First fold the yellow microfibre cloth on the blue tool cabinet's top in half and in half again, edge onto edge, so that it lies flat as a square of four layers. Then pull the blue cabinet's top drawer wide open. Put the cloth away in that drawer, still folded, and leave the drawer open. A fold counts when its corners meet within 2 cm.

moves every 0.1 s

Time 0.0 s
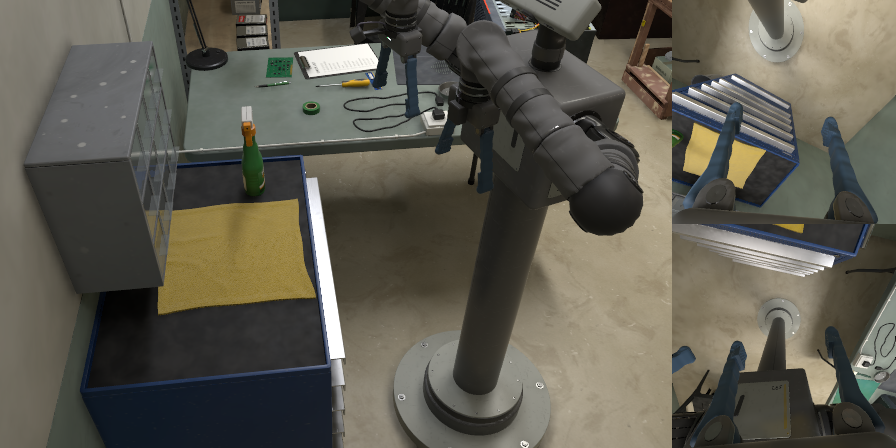C543 R532686553500600500454500589124e507642630 L562693498500600500546500411124e598652426

R500500500500500500493 L500500500500500500485
R495505498499501501500 L493504499501492502500
R487512496499502504485 L483511497504480506470
R479520494498504506500 L474518494506469509500
R476523493498504507493 L469521493507463511481
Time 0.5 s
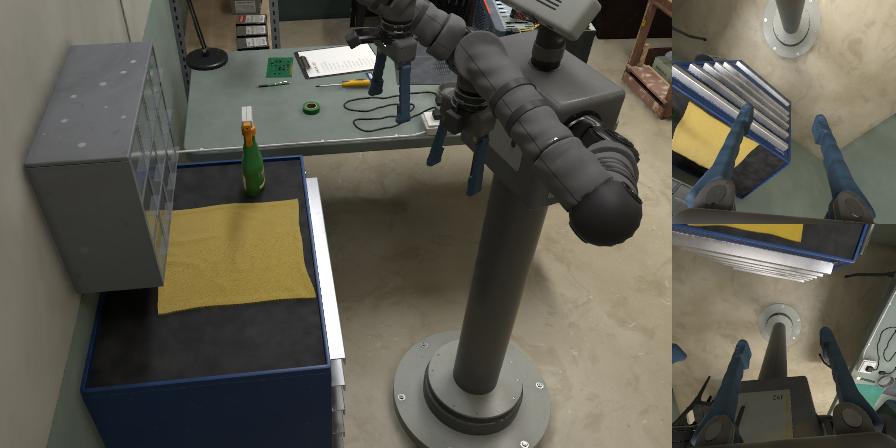C543 R528691551495600498457499590104e507644630 L556697496493600504565507425089e598656424

R475524493498504507500 L468521493507461512500
R474524493498504507492 L467521493507461512485
R474523493498504507500 L468521492507461512500
R475524493497504507493 L468521492507461512484
R475524493497504507500 L467520492507461512500
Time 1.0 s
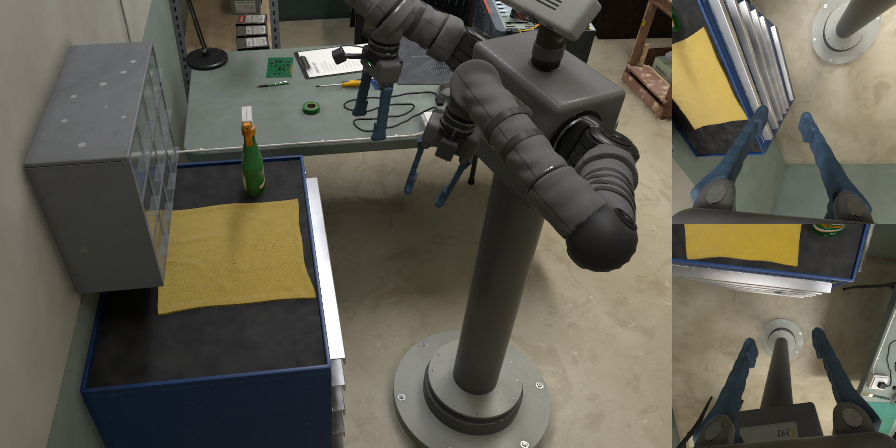C543 R517701548486599496463498593087e504648631 L542706493474596504593526474049e598665421

R475524493497504508492 L467520492507461512484
R475523493498505508500 L468520492507461512500
R475523493498505508493 L468521492507461512500
R475523492497504507500 L469521492510462512500
R475524493497504507492 L468520492515465513500
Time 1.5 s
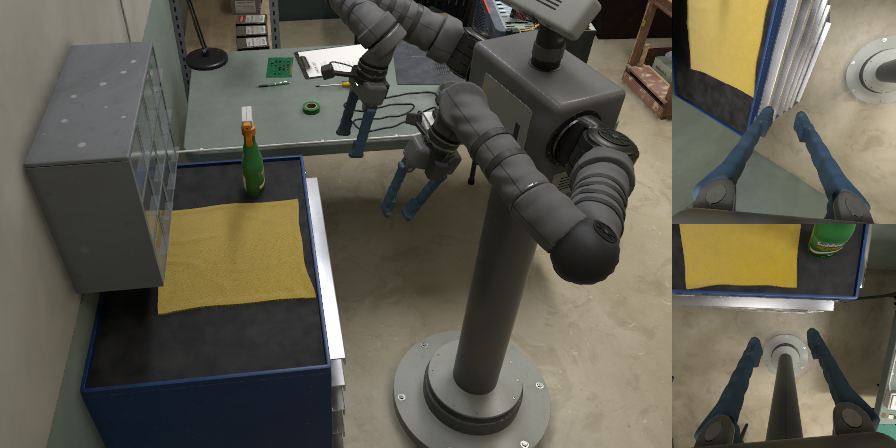C543 R506711545475597494469498595067e502653630 L528715490458591495586541531034e594672421

R474524493497504507500 L468520493519467514500
R475523493498504507493 L468520493522468514500
R475523493498504507500 L468520493523468514500
R475523493498504508492 L468521492523468514500
R475524493497505508500 L468520492522468515500
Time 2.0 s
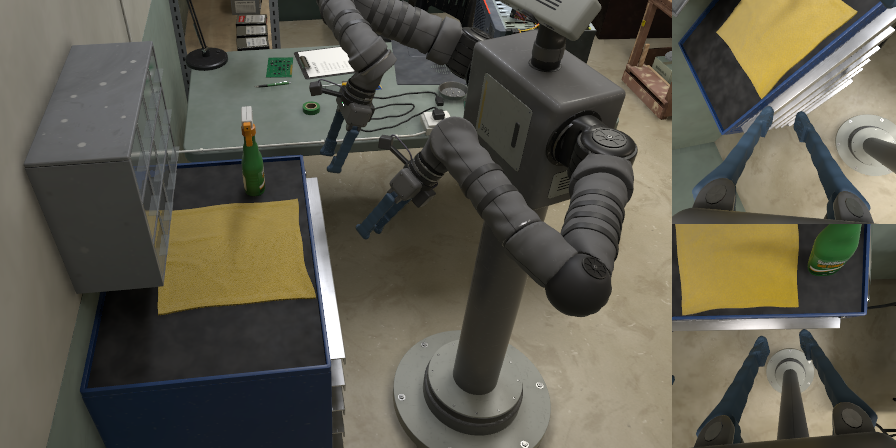C543 R495721542465593493475498597049e499658628 L515723487442582499551537578034e594688419

R475523493497504508493 L468520492522468515500
R475523493497504507500 L468520492522468515500e498543504
R475523493498504507492 L468520492522468515500e496537506
R477522493498504507500 L471519493521471514500e496511503
R480519494498503506500 L475516494518475512500e495475500
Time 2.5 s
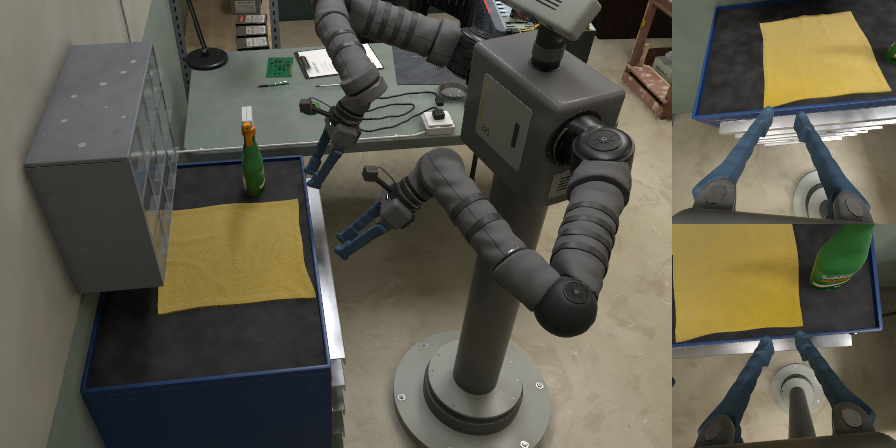C543 R485731539455589493482499598034e497663626 L501732484429570493504514599034e593703420

R483515495498503505500 L479513495515478510500e492442500
R487512497498502504500 L484510495512483508500e491436503
R491508498 L490506495508489505500e494452504
L496503496e498474503
hold
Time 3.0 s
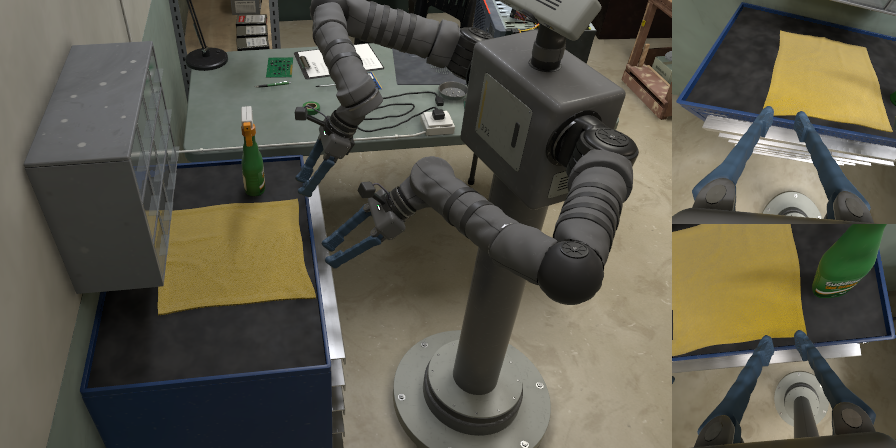C543 R480735538451587492484500599034e496666624 L496735482424564488484500599034e591683421

hold
hold
hold
R496507500499501508500 L489506499
R492513500498501516500 L479512498
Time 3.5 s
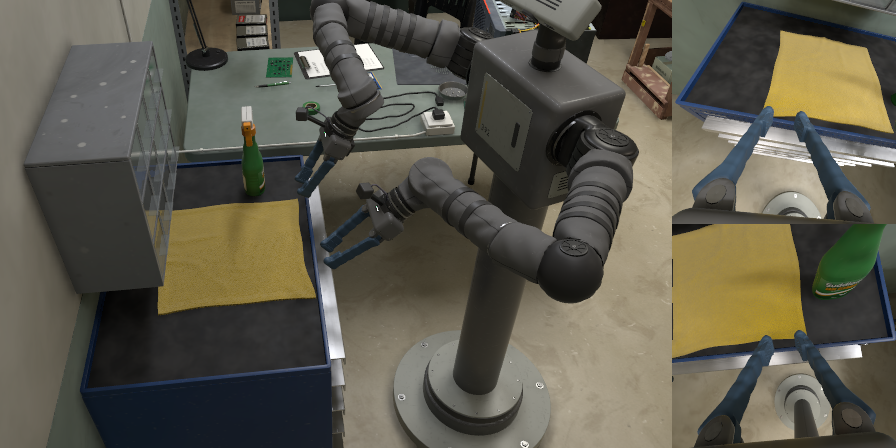C543 R480736538447584492484500599034e496666624 L494736482424564488484500599034e590683421

R489518499497500522500e499497484 L473517497e485505508
R489519498496500524500e502489476 L474519496e485501508
R490519497495499525500e508471459 L477519496e486495508
R491519497496499523500e522447435 L481520497e486490509
R490520499497500516500e525450436 L485521498e485480512
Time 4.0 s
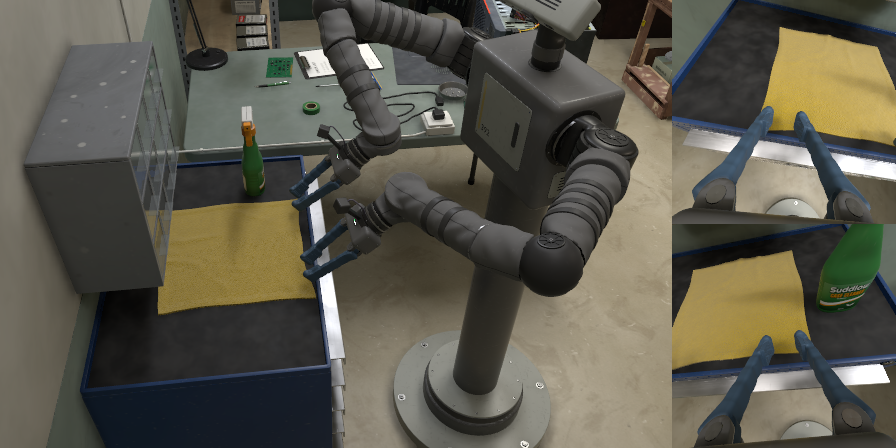C543 R475745537422561487484500599034e498658611 L484744480424564488484500599034e584683424

R490519501e520468451 L489522500e482467517
R492518503e510488472 L493519503e479450525
R496515501500500500489e505497482 L497515500500500500489e479441531
R500509498 L500508499e484453527
R502506495500500500490 L500504500500500499479
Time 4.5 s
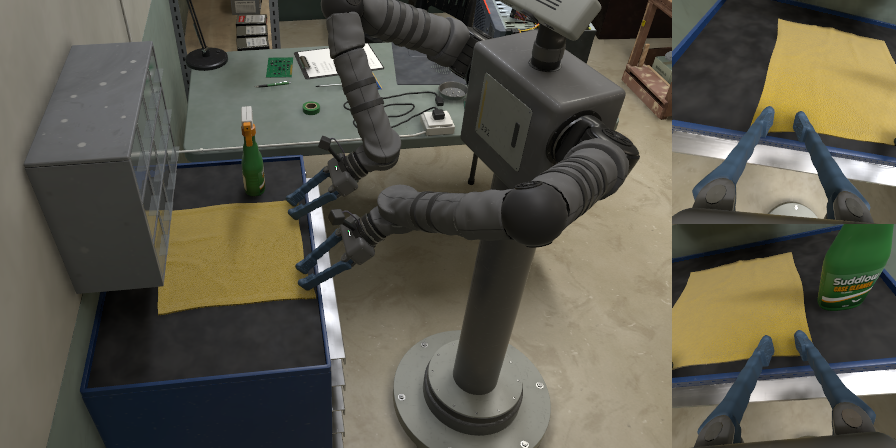C543 R473750537419557487484500599034e504650596 L481751481424564488485500599031e576665434

R502504493 L500503504
R501504493500500500490 L499502505500500499493
R501503495500500499490 L499501505499500499494e493494508
R501503497500500499490 L499501504e494490510
R500502498500500499490 L500500503500500500500e495490508
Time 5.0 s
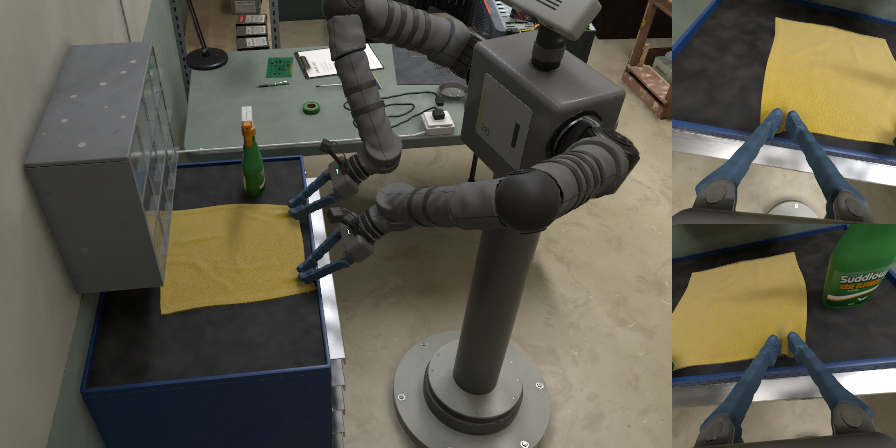C543 R473751535419557487484500599013e504651594 L481751483425564488484500599006e573661437

R500501499500500500493
R500501499500500500493 L500500500
hold
hold
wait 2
R500496501501500497500 L500495500500500498500
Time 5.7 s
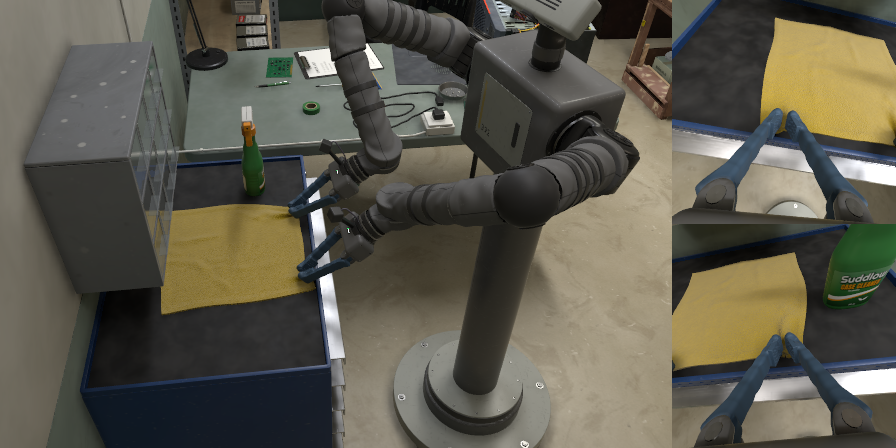C543 R473751534419557487484500599004e504651593 L481751483424564488484500599006e573659439

R500490500501500494500 L500488499500500495500e506492499
R503482499502500488500 L502481498501500490500e511486498
R508478497502501484500 L506477496502500486500e515483496
R514474493503501480500 L511473493503501483500e519480496
R519471491503501479500 L515471492503501482500
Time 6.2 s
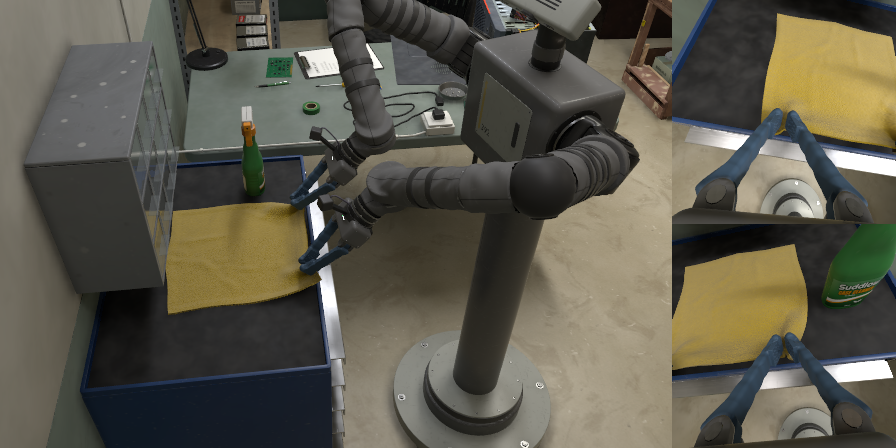C543 R476743533432572490486500599004e505646603 L484743481436576490485501599006e578654438

R520469489503500478500 L516469489503501482500
R520468488503501478500 L516468489503501481500
R517468488503501477500 L515468489503501480500
R515468487503501476500 L514468489503501479500
R513469488503501476500 L513468489503501479495
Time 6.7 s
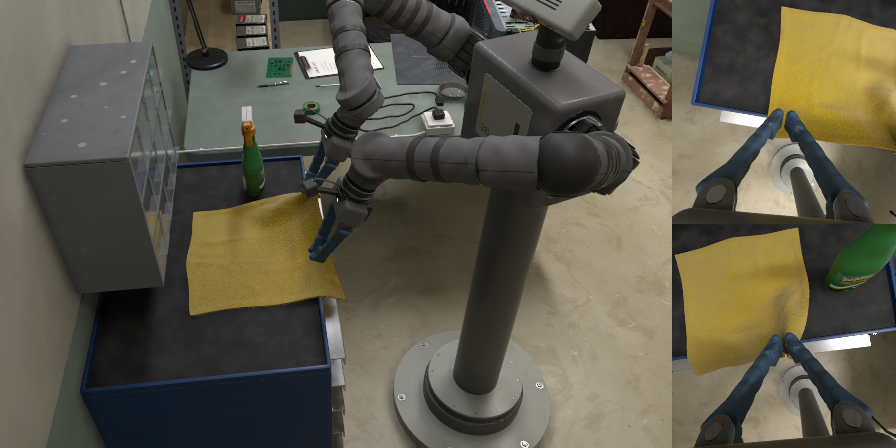C543 R483729528458591495487500599004e507641610 L490729476460591494486501599003e584644439

R512469487503501475500 L511468489503501479500
R511469487503501476500 L510468488503501479500
R509470487503500477500 L509470489503501480500
R507478491502500484500 L507478493502501486500
R504488495501500491500 L504488497
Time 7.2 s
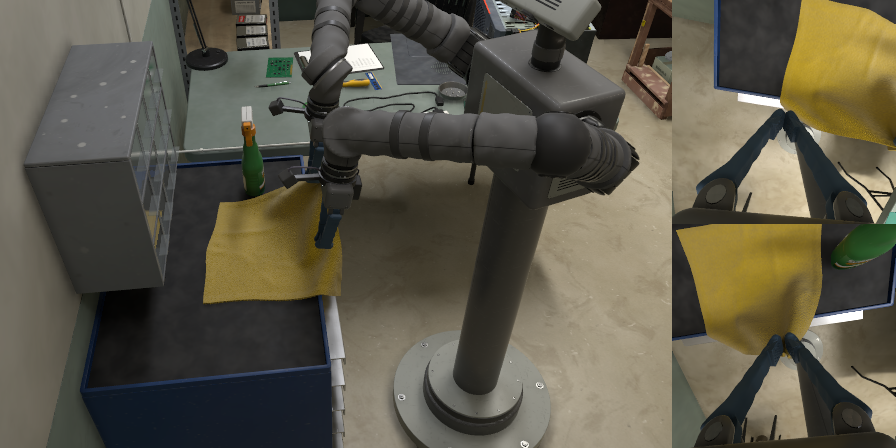C543 R487717524488599499488500599004e507641606 L494717472485599498488500599000e581640444

hold
L500499499500500499500
hold
hold
hold
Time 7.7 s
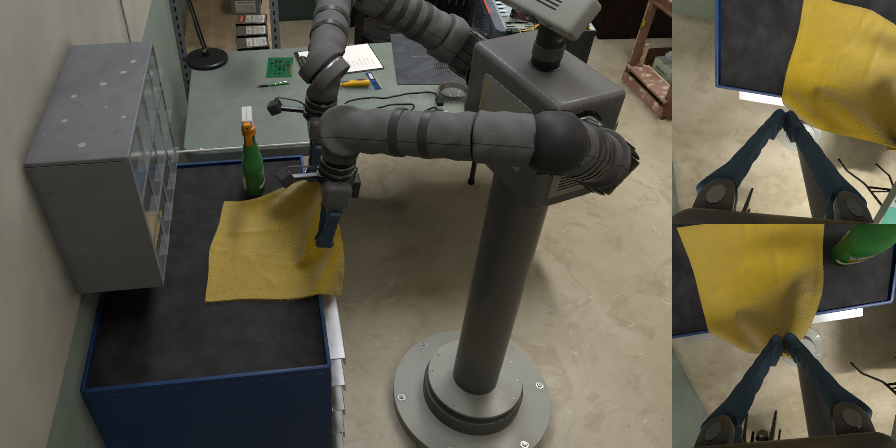C543 R487717523490599499488500599004e507641606 L494716471486599498488500599000e581639445

L480505505499500508511
L460511509498500515522
L446517512497500521500
L442518513497500523534
L445520512497500525500
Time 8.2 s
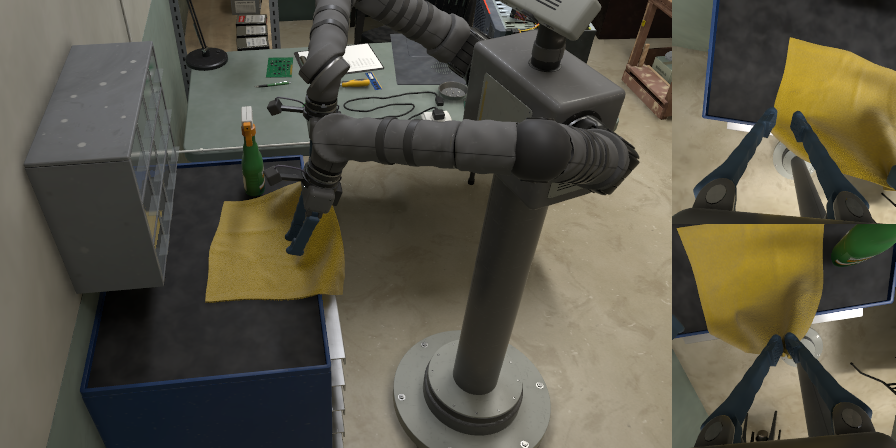C543 R487717523489599499488500599004e507641606 L476722475464593495487501599033e576643446

L447522511498501525522
L451524510498501525500
L454525509497501525511
L458526508497500525500
L461528508498501524500
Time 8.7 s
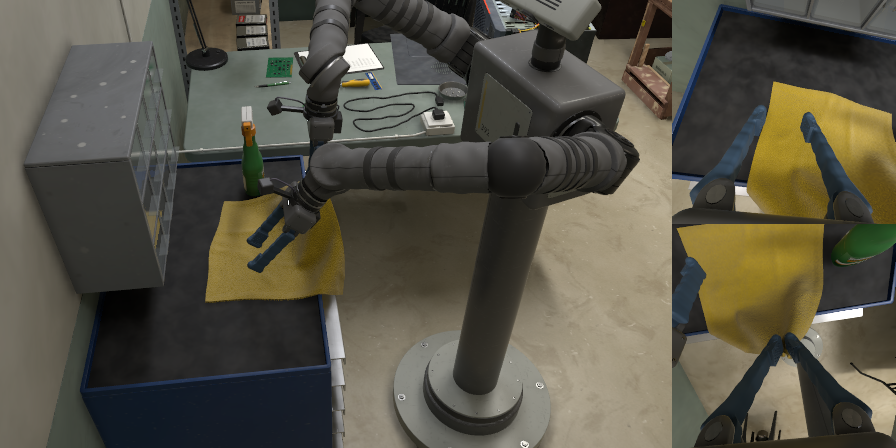C543 R487717523489599499488500599004e507641606 L456732478435575491487501599056e568652447

L463532508499501517500e478533505
L465537506e475535510
L470538505e476533513
L477536503500500502500e480531511
L486528502e487524507
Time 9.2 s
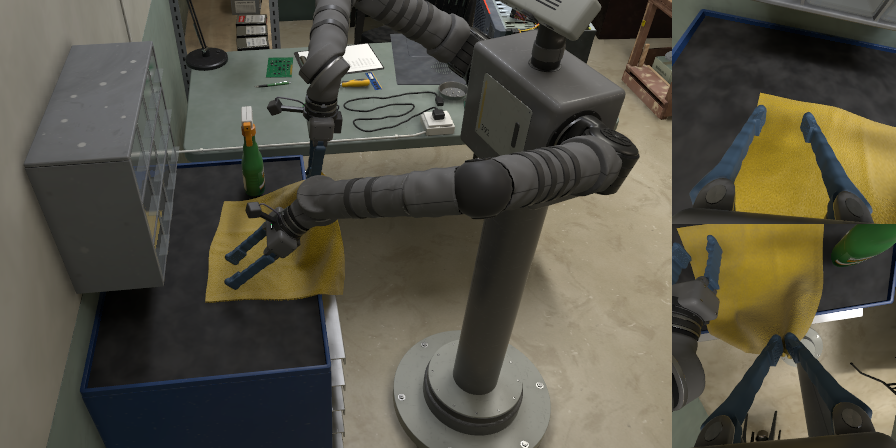C543 R487717523489599499488500599004e507641606 L444748480427568491488500599056e559666451

L492520500e493516503
R499502500499500503500 L491511496e495510503
R497505500499500507500 L487504490
R495509500499500510500 L479501484
R492514499498500512500 L472501479e493521504
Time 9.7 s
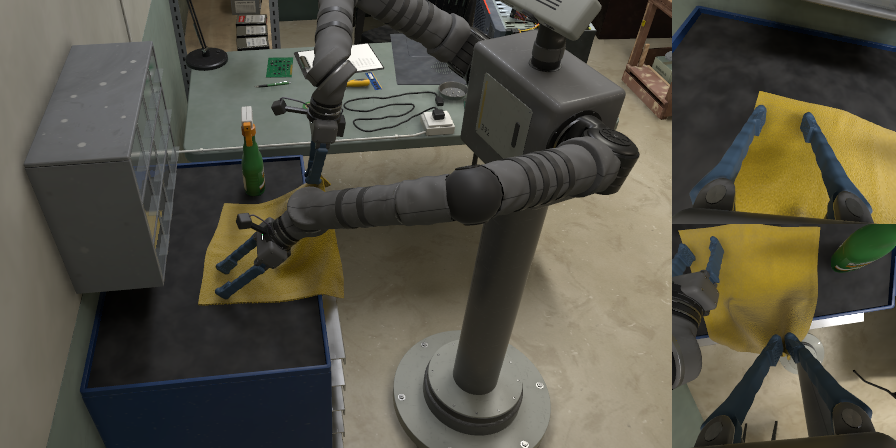C543 R486719523482598498488500599004e508640606 L438751477426567491488500599056e556671453

R490519499498500512500 L465501474
R489524500498500512500 L461502471
R487528500499500512500 L459501470
R486531500499500512500 L461501471
R485534499498500512500 L468501476
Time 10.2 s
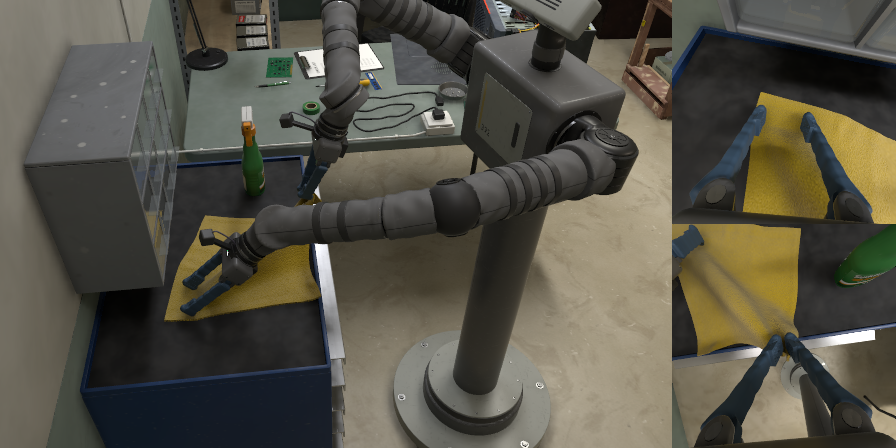C543 R481730523464593496488500599004e507642605 L422751465427568491488500599056e550683459

R485535499498500512500 L477498482
R485536500498499511500 L489483490
R485533500499499511500 L501467495499500501496
R489524500499500508500 L512463500
R494514500 L522470502500500501493
